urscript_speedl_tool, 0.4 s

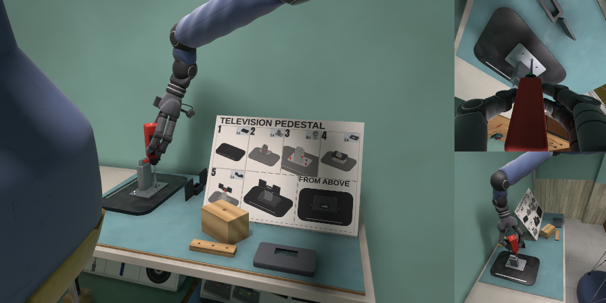R -238 296 1025, -41 90 -16, 37 1 -93, 36, tips 0 -30 176, 15 28 177, -15 29 177. Base. Camera 1290, 0 29 96, 100 1 0

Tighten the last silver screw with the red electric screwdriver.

speedl(in_tool([-0.006, -0.002, -0.013, -0.06, 0.00, -0.14]), a=5)
rq_move(220)
set_thumb([0.000, 0.000, 0.000])
set_index([0.000, 0.000, 0.000])
set_middle([0.000, 0.000, 0.000])
set_base([0.000, 0.000, 0.000])
